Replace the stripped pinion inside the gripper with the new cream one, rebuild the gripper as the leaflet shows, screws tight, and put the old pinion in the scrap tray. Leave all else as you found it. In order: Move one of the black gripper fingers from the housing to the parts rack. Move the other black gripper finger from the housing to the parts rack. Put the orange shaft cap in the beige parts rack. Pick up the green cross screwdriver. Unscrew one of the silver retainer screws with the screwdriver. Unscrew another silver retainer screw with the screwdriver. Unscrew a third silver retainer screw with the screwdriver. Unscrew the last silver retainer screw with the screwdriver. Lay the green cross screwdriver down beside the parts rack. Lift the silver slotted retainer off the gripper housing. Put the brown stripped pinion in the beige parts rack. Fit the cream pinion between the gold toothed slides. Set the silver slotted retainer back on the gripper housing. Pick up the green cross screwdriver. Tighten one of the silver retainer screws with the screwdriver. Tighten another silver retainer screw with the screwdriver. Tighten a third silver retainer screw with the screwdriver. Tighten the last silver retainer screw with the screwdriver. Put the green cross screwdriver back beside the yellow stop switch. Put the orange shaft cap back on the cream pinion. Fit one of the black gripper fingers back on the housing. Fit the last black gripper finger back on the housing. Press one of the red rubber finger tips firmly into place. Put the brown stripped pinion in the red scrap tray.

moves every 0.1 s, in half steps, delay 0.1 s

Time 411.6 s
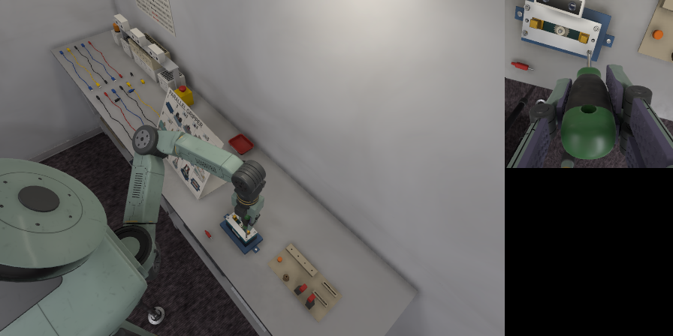C554 R502717356500600500588500453030e426676401

R500510500
R500508500500496500500
hold
hold
R500504500500516500500e508516506
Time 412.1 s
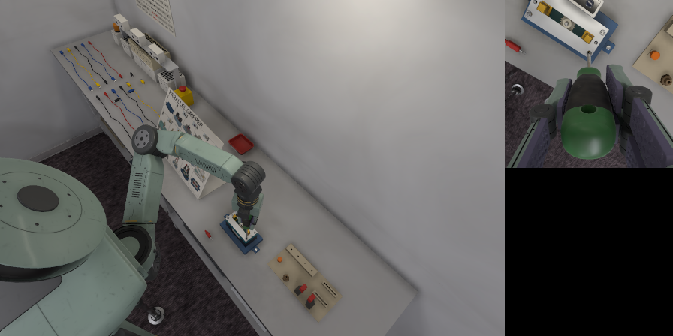C554 R502718356500600500596500472030e426676401

R502506501500536500500
R502506501500566500500
R502506501500590500500
R500506500500606500500e521534512
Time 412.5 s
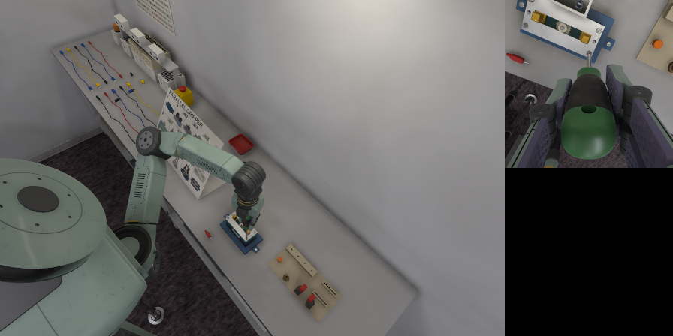C554 R502718356500600500586500449030e429680403

R502506501500606500500e511522508
R500506500500610500500e502510504
R500506500500608500500e496498499
R500506500500610500500e499504502
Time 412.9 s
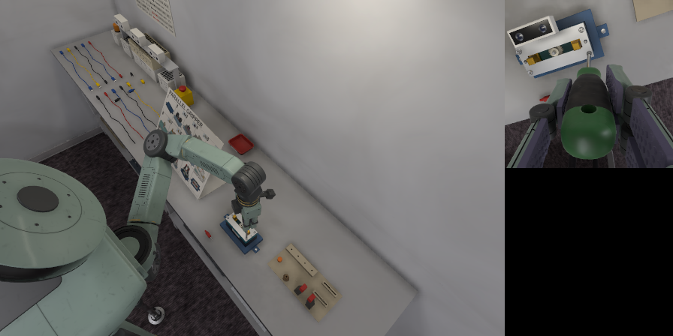C554 R502718356500600500528500404030e432685405

R502506501499608502500e503506502
R502506501499610502500e498498499
R500506500500610500500e500502500
R500506500500608500500e500506503
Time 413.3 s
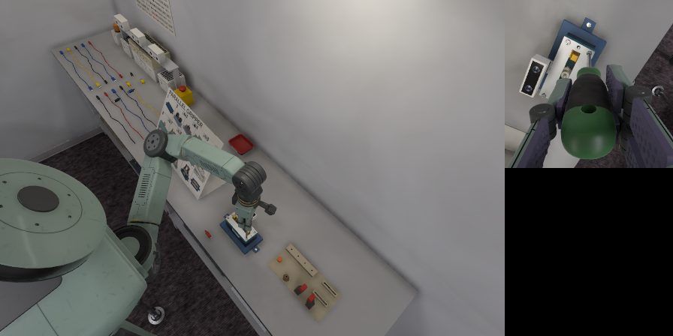C554 R502718356500600500452500412030e431685405

R500506500500608500500e502504501
R500506500500610500500e500502500
R500506500500608500500e500502500
R500506503500610500500e500502500
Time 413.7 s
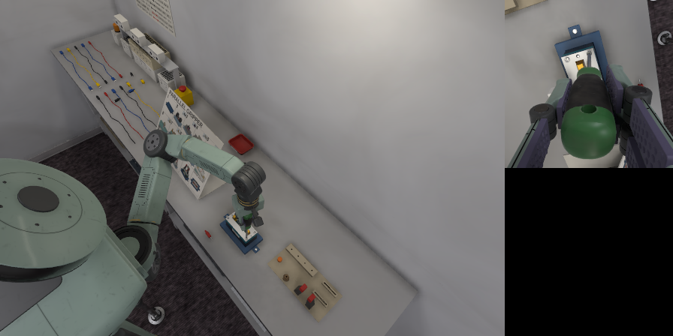C554 R502718355501600500405501469030e431685405

R500506503500608500500e500502500
R500506500502608501500e500500500
R500506500502610501500e500498500
R502506501502608501500e499500502
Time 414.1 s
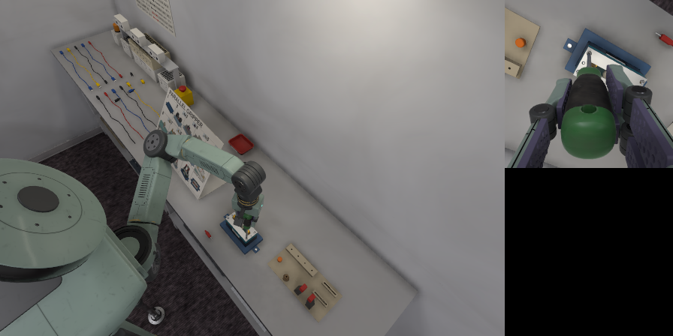C554 R502718355500600500411500545030e432686405

R500506503500606500500e499502502
R500506503500608500500e497502500
R500506500500610500500e503508502
R500504500501608498500e505512503
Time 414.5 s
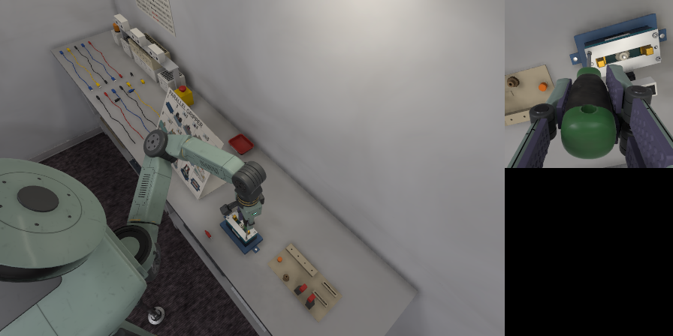C554 R502718356500600499467501594030e432685405

R500504500501602498500e508512503
R500498503500566500500
R502492501500520500500
R500490500500462500500
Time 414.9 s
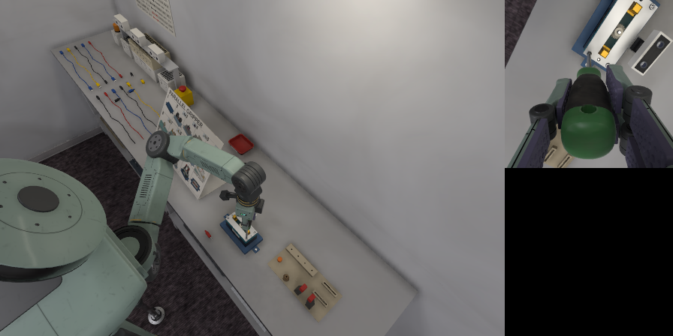C554 R502718356500600500531500595030e433688405

R498494499503416500500
R500498500501396498500
R502500501500390500500
R500500500498390499500e480468486
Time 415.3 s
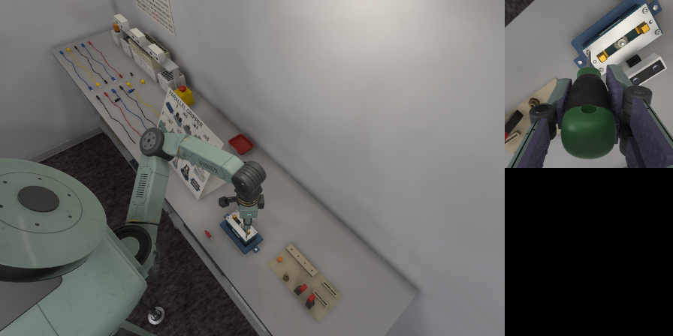C554 R502717356500600501484499599030e429680403

R500498500500388500500e490486493
R500498500498392499500e496498499
R500500500500392500500e500504503
R500500500500390500500e502506504
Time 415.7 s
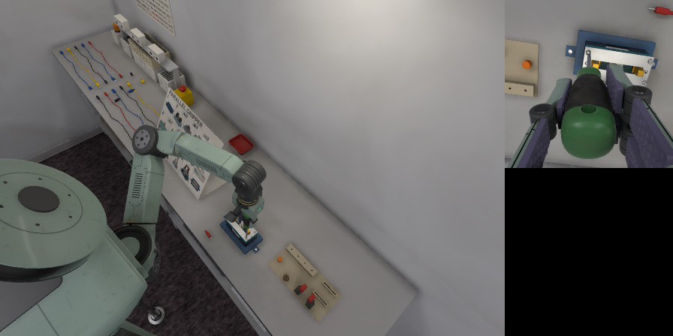C554 R502717356500600500419500558030e426675401

R500500500500392500500e500502500
R500500500500390500500e498498499
R500500500500390500500e502502501
R500500500501390498500e503506502
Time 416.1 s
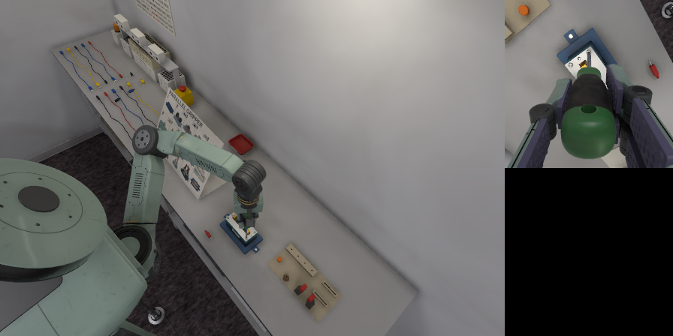C554 R502717356500600500402500482030e426676401

R500500500500392500500e500502500
R500500500500390500500e501498498
R500498500500390500500e503502502
R500500500500390500500e503506502
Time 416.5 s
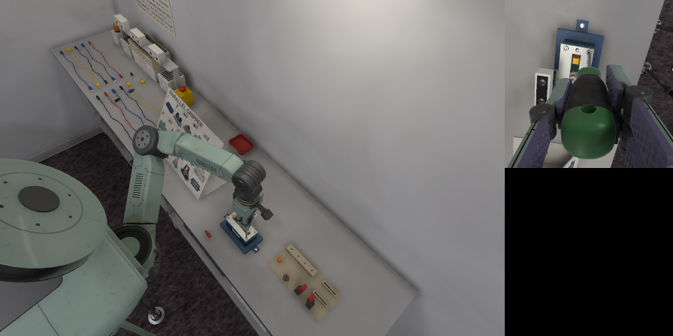C554 R502717356500600500443500418030e426676401

R500500500500390500500e497494498
R500500500500390500500e496492495
R498498499500390500500e498498499
R500500500500390500500e500500500
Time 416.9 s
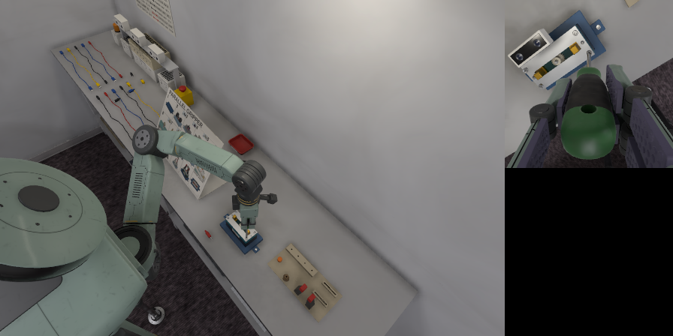C554 R502717356500600500519500402030e426675401

R500500500500390500500e500498500
R500500500500390500500e501498498
R500500500500396500500e502504501
R500504500500434500500
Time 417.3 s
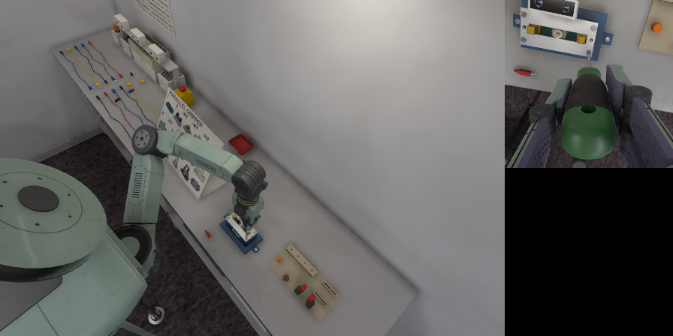C554 R502717356500600500584500445030e426676401

R500510500e500506503
Re502506504
R500504500
R500502500500500500500
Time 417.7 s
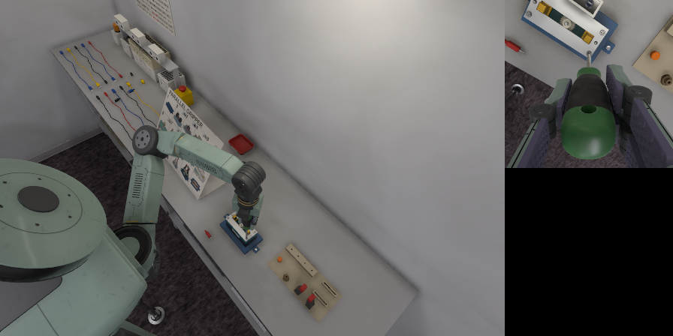C554 R502718356500600500596500472030e426676401

hold
R500502500500502500500
R500504500500516500500
R500506500500534500500
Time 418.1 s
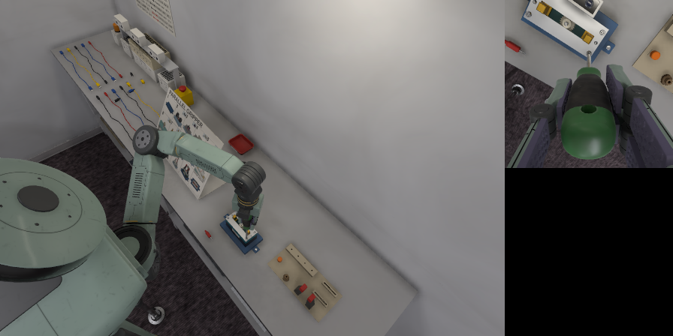C554 R502718356500600500595500470030e426676401

R502506501500564500500
R502506501500592500500
R502506501500606500500e523544516
R500506500500610500500e511524508
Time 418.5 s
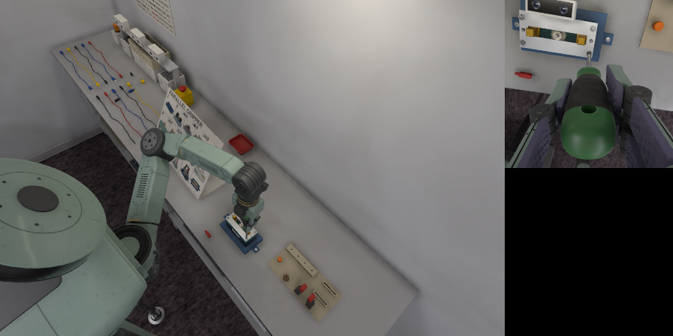C554 R502719356500600500569500428030e430682404

R500506500500608500500e500508503
R500506500500610500500e497502500
R502506501499606502500e499504502
R502506501499608502500e499502502
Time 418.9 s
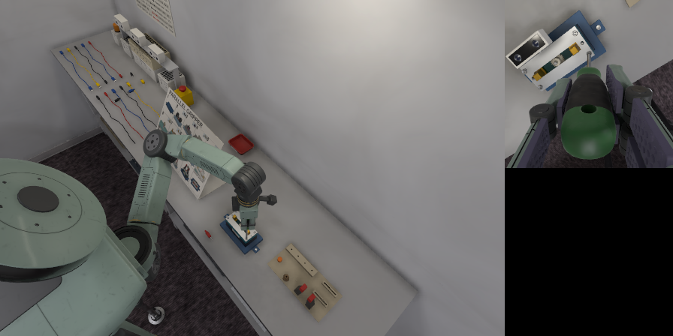C554 R502719355500600500499500400030e431685405

R500506500500608500500e499502502
R499506502500612500500e497500500
R499506502500608500500e497502500
R500506500500608500500e500502500
